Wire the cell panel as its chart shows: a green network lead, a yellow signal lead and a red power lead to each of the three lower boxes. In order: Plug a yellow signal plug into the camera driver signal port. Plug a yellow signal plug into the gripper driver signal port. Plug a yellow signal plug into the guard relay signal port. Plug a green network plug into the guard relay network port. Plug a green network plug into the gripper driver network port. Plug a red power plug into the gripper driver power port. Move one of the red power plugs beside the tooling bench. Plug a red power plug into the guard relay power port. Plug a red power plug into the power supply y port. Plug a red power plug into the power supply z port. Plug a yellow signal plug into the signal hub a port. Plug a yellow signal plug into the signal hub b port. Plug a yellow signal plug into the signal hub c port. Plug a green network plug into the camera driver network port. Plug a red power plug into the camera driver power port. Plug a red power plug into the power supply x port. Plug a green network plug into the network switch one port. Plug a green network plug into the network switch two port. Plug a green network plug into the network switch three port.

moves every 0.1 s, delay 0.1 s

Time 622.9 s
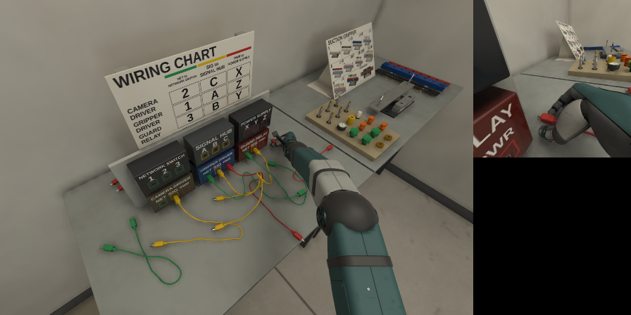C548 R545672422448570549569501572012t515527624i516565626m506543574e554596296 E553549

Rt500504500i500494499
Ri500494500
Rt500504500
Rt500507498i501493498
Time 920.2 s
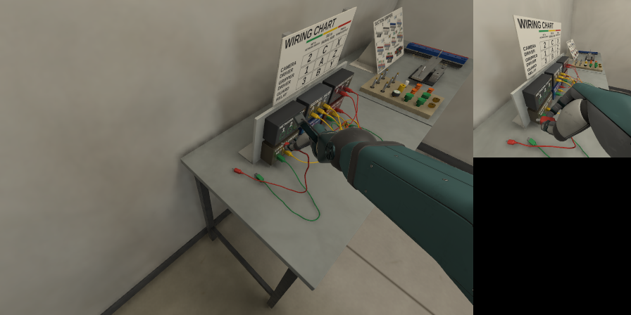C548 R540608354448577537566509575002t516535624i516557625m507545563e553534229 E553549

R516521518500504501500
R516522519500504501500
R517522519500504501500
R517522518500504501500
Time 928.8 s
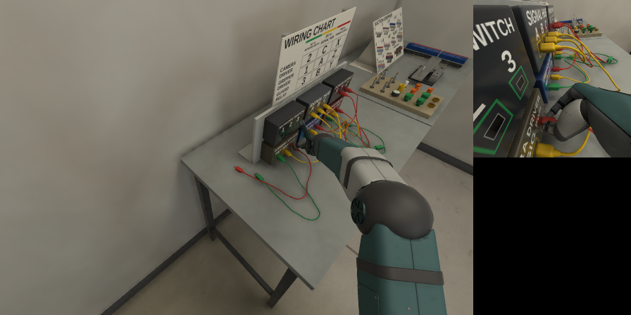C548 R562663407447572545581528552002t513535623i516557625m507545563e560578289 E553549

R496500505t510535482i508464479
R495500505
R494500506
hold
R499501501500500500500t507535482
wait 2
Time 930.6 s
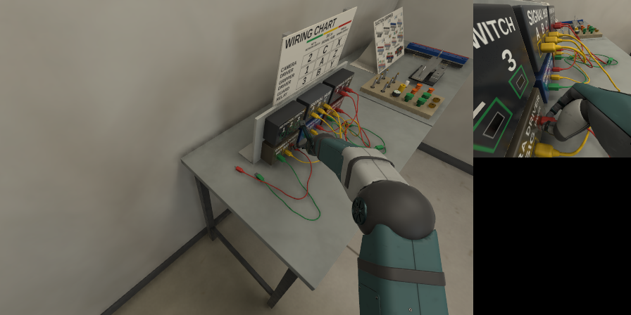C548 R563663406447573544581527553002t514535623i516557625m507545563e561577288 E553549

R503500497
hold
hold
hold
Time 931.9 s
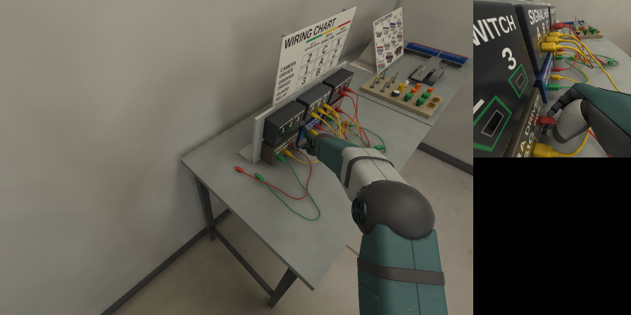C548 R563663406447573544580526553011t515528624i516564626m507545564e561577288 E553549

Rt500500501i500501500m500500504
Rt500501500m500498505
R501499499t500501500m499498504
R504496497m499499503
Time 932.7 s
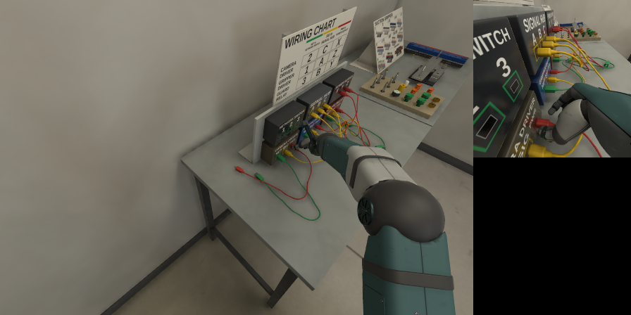C548 R566660404448573544581525553016t515525624i515569626m506543573e562574286 E553549

R513478473501500498500
R503479469504500498500
R494482465506499498500
R486486463507497498500
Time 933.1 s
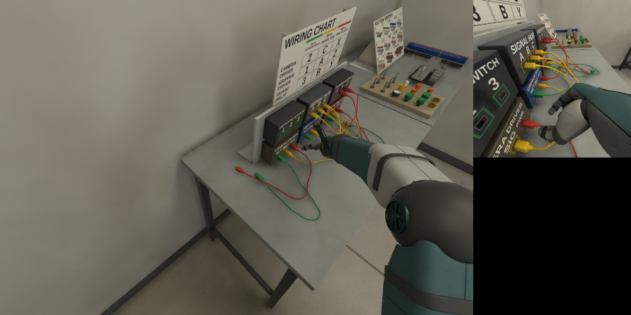C548 R571651394451573547582521553016t515525624i515569626m506543574e563562277 E553549

R479491463507496498500
R473496467506495498500
R469499471504494498500
R467501475503493498500
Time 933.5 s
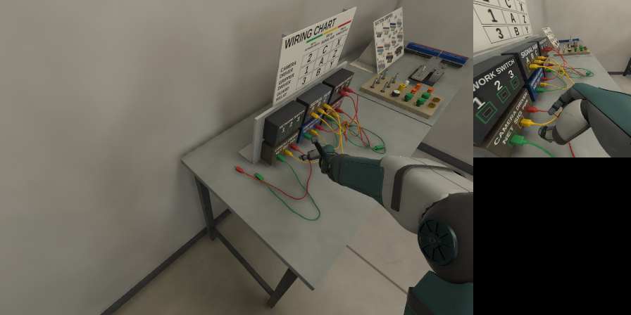C548 R563646379451570552580513558016t515525624i515569626m506543574e560551266 E553549

R464501476503493499500
R463501477502493499500
R463500478502493499500
R463501480502492499500
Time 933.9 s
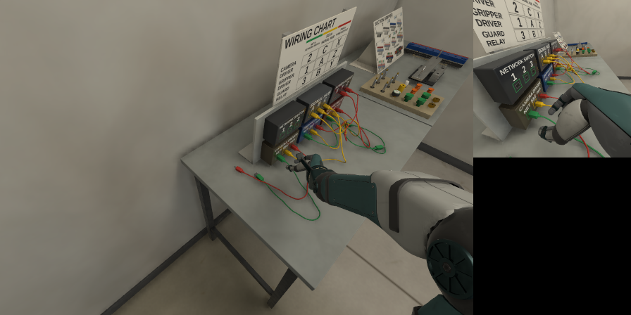C548 R550647368448569550574508566016t515525624i515569626m506543574e555546260 E553549

R462503483503492499500
R461505489503492499500
R459507496503492500500
R461509508503493500500
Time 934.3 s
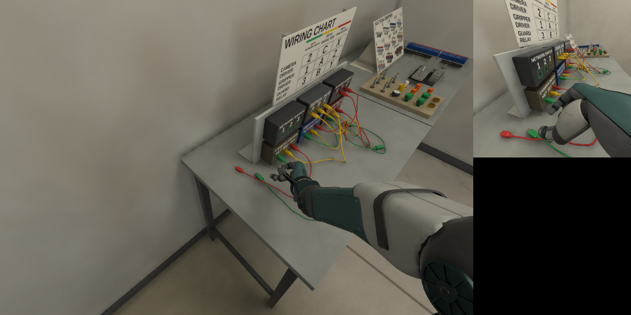C548 R535648361443568547566504575016t515525624i515569626m506543574e551545258 E553549

R463512518504494501500
R467515524503495501500
R470518526502495501500
R473519526502496500500
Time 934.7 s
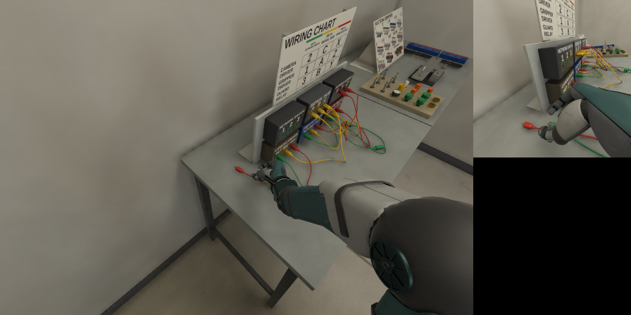C548 R520652367439565544559501581016t515525624i515569626m506543574e545551266 E553549

R476521525502497500500
R482522524501498500500
R489522522
R495518517
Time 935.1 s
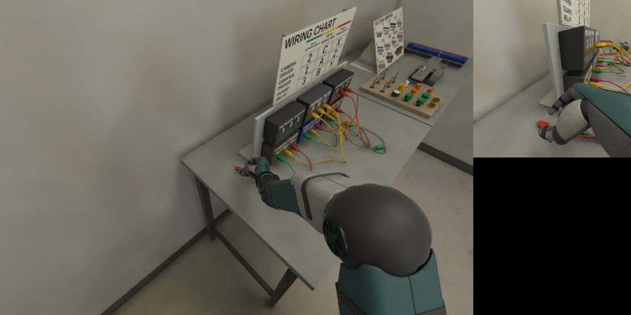C548 R509661377436565542555500584016t515525624i515569626m506543574e541561276 E553549

R499513511
R500506505
hold
hold
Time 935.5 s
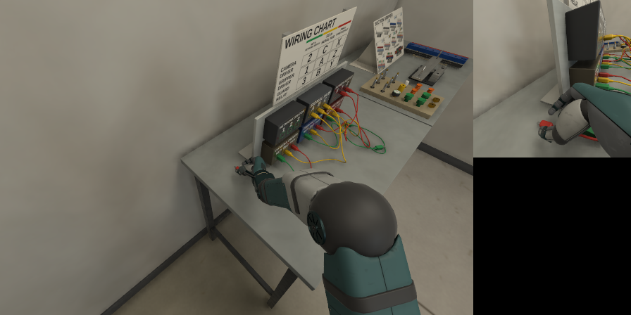C548 R508667383436565542555500584016t515525624i515569626m506543574e539567281 E553549

hold
R501500500500500500500
hold
R501500500
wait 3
R500501500
R499503501
R498504501501500501500
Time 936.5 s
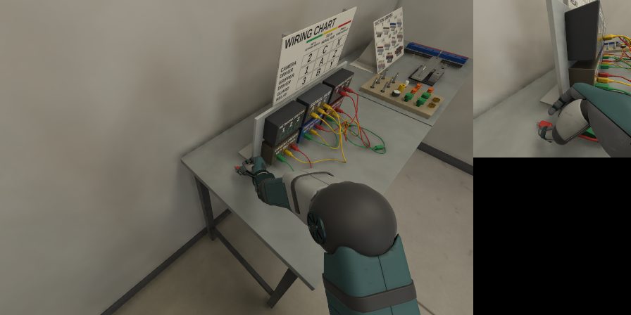C548 R508667383436565542555500584016t515525624i515569626m506543574e539568281 E553549

R498505501
R498504502
R498504502
R498504501
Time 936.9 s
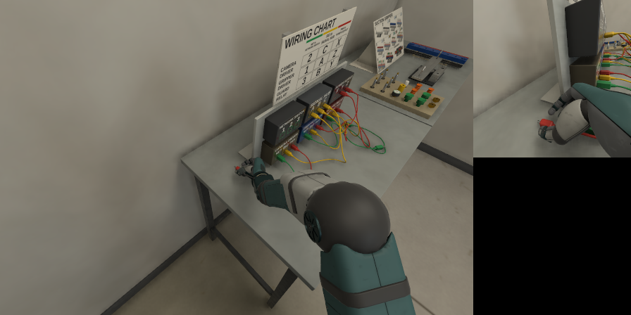C548 R507669383436564543555499584016t515525624i515569626m506543574e539569282 E553549

R499505500
R500504500
hold
R501501499
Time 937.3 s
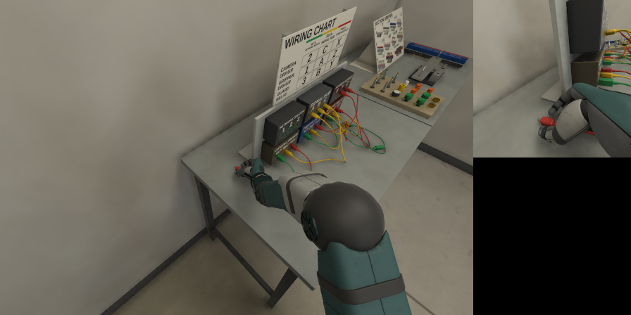C548 R507671384436564542555500584016t515525624i515569626m506543574e538571283 E553549

R501501499
R500502499
R500502500
hold
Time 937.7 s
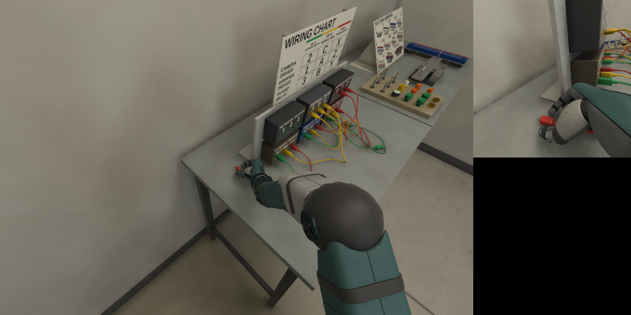C548 R507672384436564542555500584016t515525624i515569626m506543574e538571283 E553549

R500501500
hold
R500501500
R501501500
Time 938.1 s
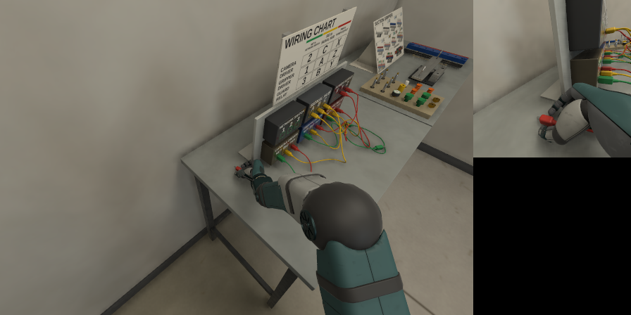C548 R507672384436564542555499584016t515525624i515569626m506543574e538572284 E553549

R501502500
R500502500
R500500500t499500500
hold
hold
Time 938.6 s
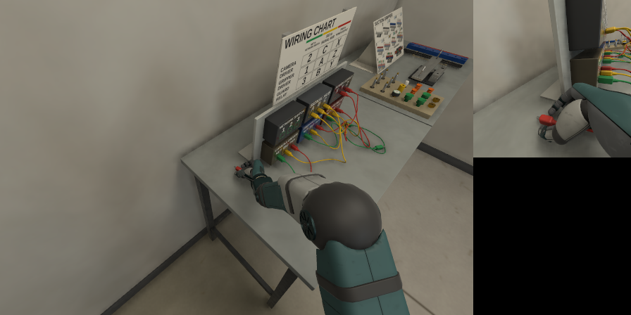C548 R507672384436564543555499584016t516525624i515569626m506543574e538572284 E553549

Rt498500500
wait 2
R500500501
Rt499505500i500494500
hold
R500501501i500494500
Rt499505500i500494500
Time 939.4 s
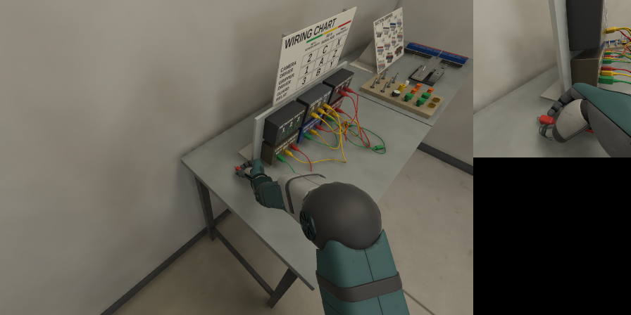C548 R507672384436564543555500584010t516529624i515564626m506543574e538572284 E553549

Rt499504500i500494500
Rt499505500i501493500
Rt499502499i500496499
Rt500505498i501494498m500500498
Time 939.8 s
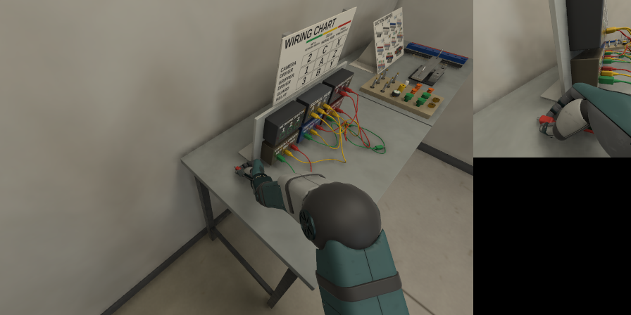C548 R507672384436564543555499584005t516531625i516559627m506543574e538572284 E553549

Rm500500497
Rt499507498i501493498m500500497
Rt499506499i501494499m500500497
Rm500500497
hold
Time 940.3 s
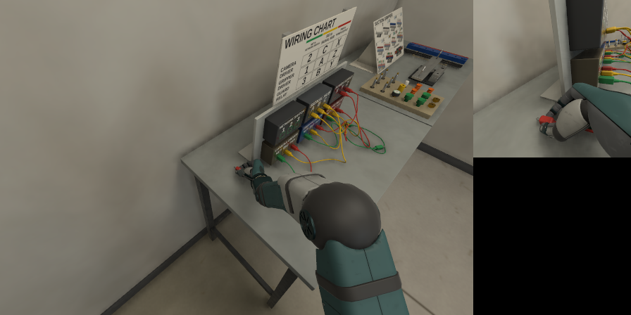C548 R507672384436564543555499584005t516531624i516558626m506544571e538572284 E553549

Rt500511498i501491497
Rt501522492i503479491
Rt503535484i506467482m500500498
Rt504540479i508463477m500500497
R500500500t504539480i508463477m500500497
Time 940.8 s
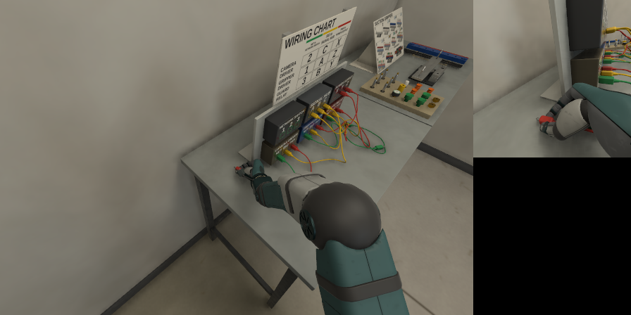C548 R507672384436564543555499584003t516533624i516557626m506544568e538572284 E553549

Rt503536482i507465480m500500497
Rt502529487i505471485m500500497
Rt501522492i504478490m500500497
Rt501519494i503481492m500501498
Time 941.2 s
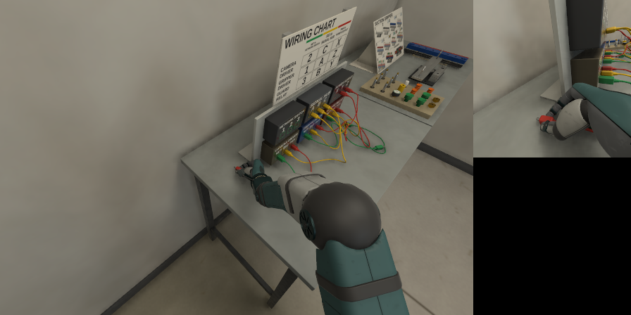C548 R507672384436564543555500584002t516533624i516557626m506544564e538572284 E553549

Ri503480492
R499500500t501519493
hold
hold
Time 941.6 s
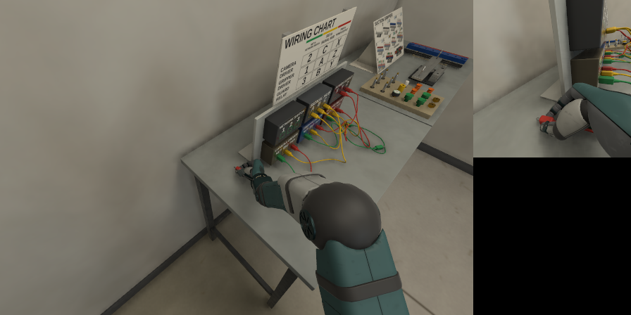C548 R507672384436564542555500584004t516533625i516558626m506545562e538572284 E553549

hold
hold
Rt501515495i503484494
Rt500512497i502488496
Rt501509498i502490497
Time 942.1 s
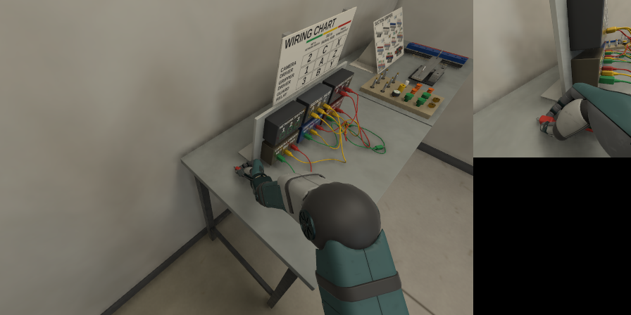C548 R507672384436564542555500584004t516533624i516558626m506545562e538572284 E553549

Rt500508498i501491497
Rt500507498i501493497m500500502
Rt500508498i501492498m500500503
Rt501514496i503486495
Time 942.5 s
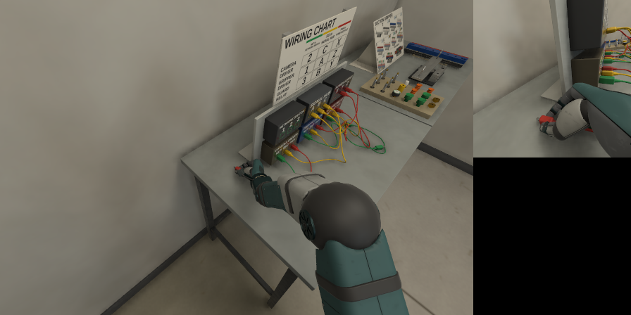C548 R507672384436564542555500584005t516532625i516559626m506545563e538572284 E553549

Rt502520493i504480492m500500501
Ri503480492m500500499
Ri502480492m500500498
hold
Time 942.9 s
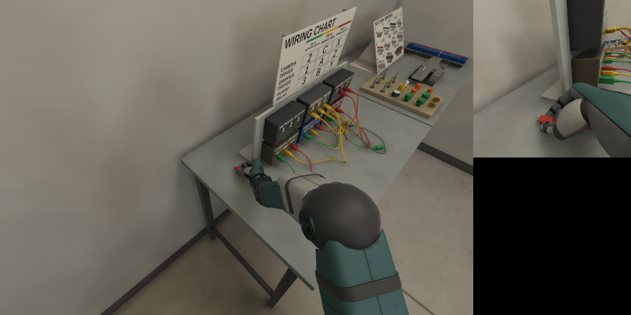C548 R507672384436564542555500584004t516533625i517558626m506545564e538572284 E553549

hold
hold
hold
hold
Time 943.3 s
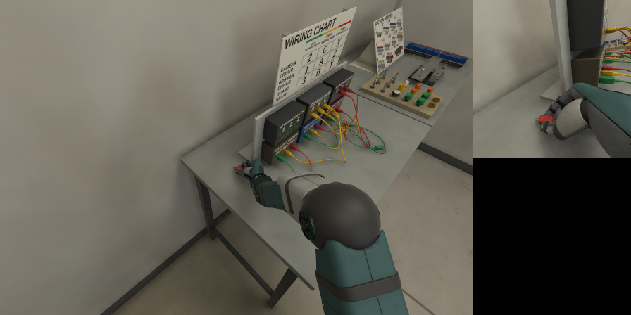C548 R507672384436564542555500584003t516533624i520558626m506545563e538572284 E553549

Rt501512497i499486495
Rt500502499i499498499
Rt500498500i501502500
Rt500496500i501504500
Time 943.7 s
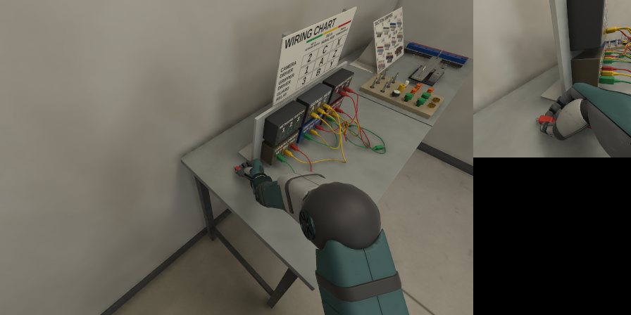C548 R507672384436564542555500584005t516532625i518559626m506545563e538572284 E553549

Rt500493500i501509500m500500502
Rt499490500i498510499m500499505
Rt499491499i497506499m500498507
Rt499493499m500499507
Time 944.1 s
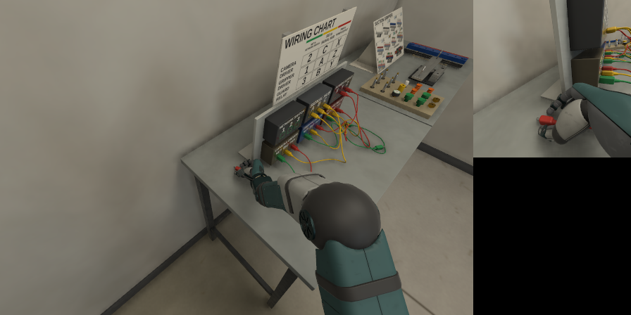C548 R507672384436564542555500584017t516524625i518568626m506544567e538572284 E553549

R500500500498500500500t499496500i498499500m500500505
R500499500492501500500m500501504
R500499501489502500500t499500500
Rt499504500
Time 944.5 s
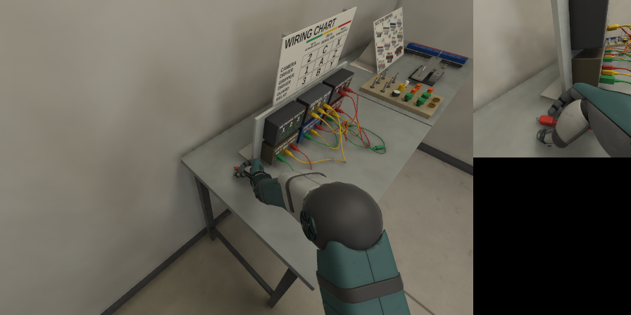C548 R506672384436566539555505583022t515519624i516569626m506543573e538571283 E553549

R500501500497500500500t500505500
R500501499499500500500i499500500
Rt501511498i500488497m500500499
Rt502522494i502476492m500500497
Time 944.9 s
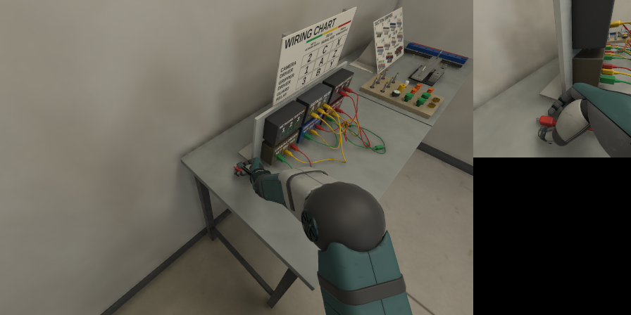C548 R507672384436568536556509582017t515524624i516568626m506544574e538570283 E553549

R500502500t500500501i499502500m500500501
R500501500t499493502i499511502m500500501
R500502500t499492502i499513503
R500500500t500496500i499511502
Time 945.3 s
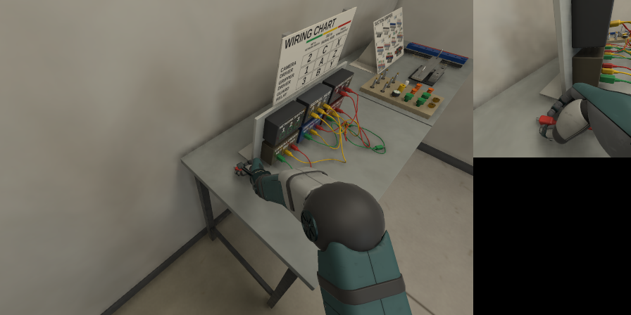C548 R506672384436568536556509582012t515527624i516563624m507544574e538571283 E553549

Rt500499500i498510502
Rt500501500i498509501
hold
hold
hold
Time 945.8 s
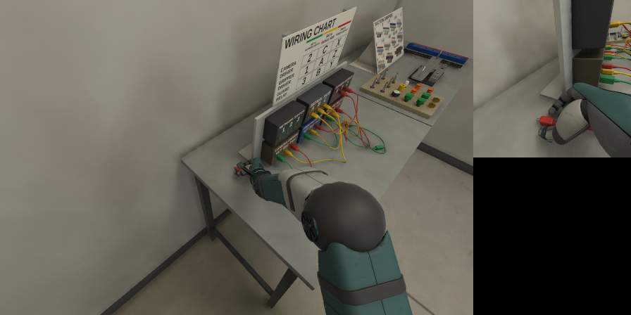C548 R506672384436568536556509582017t515525625i515570625m507544574e538570283 E553549

R500502500501498498500
R500502500503497496500i498504501
R500502500503496495500i499503501
R500501499503496495500
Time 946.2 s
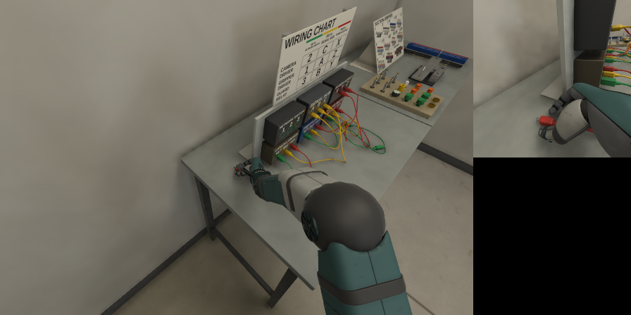C548 R507672384437569537554504584017t515525625i515571626m507544574e538570283 E553549

Ri499502500
Ri499501500
R500501500i499500500
hold
Ri500499500
R500502500i500498499
R500503500
R500503499i500498499
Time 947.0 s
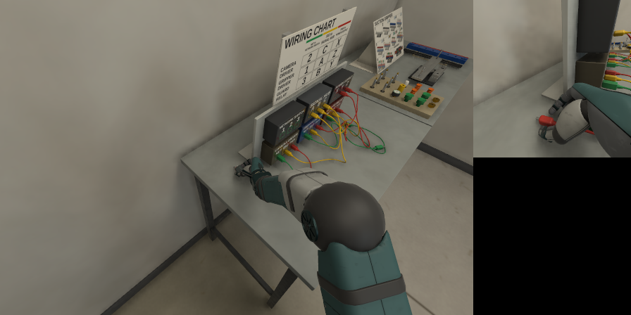C548 R507672384439570536551500586017t515525625i515571626m507544574e538571283 E553549

R500500500i500498500
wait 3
Ri499499500
hold
R500500499i500499499
R500499499
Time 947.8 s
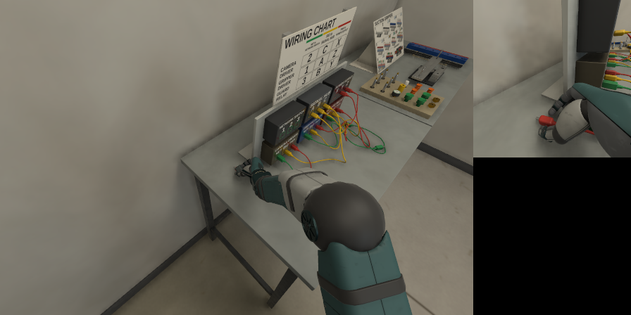C548 R507672384439570536552501586016t515525625i515568626m507544574e538571283 E553549

Rt500505500i500494500
Ri500497501
Rt500505500i500496501
Rt500505500i501494500
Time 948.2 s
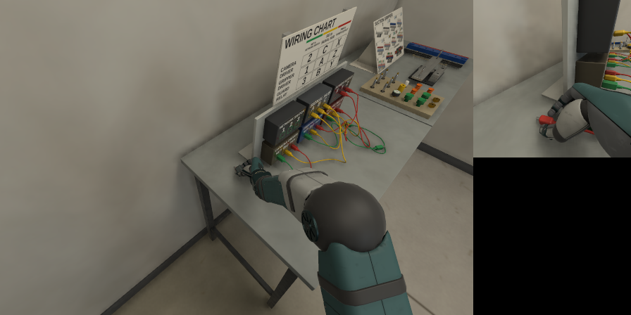C548 R507672384439570536552501586010t515530625i515565626m507544574e538570283 E553549

Rt500505500i501493500
Rt500505500i501493500
Rt500503499i500496499
Rt500505498i501495498m500500498
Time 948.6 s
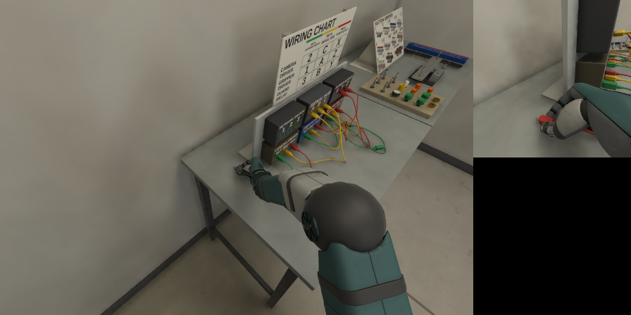C548 R507672384439570536552501586005t515532625i516560627m507544574e538570283 E553549

Rm500500497
Rm500500497
Rm500500497
hold
Rm500500497
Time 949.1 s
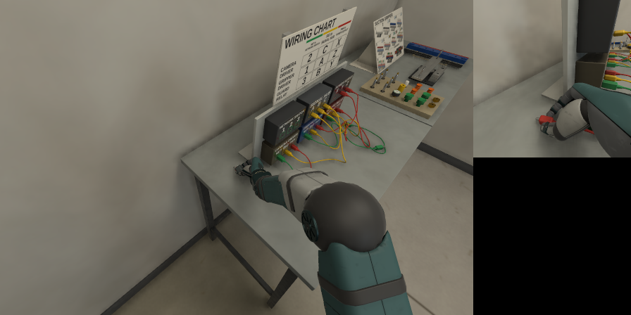C548 R507672384439570536552501586004t515533624i516560626m507544570e538570283 E553549

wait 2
Rt501508498i501492497
Rt502520493i503481492
Rt504532485i506469484m500500499
Rt505538481i507465480m500500497
